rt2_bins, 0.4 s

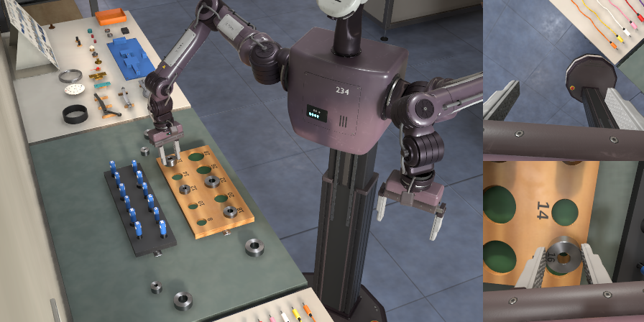R 145 -565 46, 7 15 -99, 91 -42 0, 44. L 428 321 401, 0 0 -100, 0 -100 0, 110. Base. Camera 1445 519 1350, -67 -41 -62, -51 86 -1

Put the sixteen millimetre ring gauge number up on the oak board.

0 114 110 119 130 127 130 177 128 128 128 128 128 128 0 128 128 128
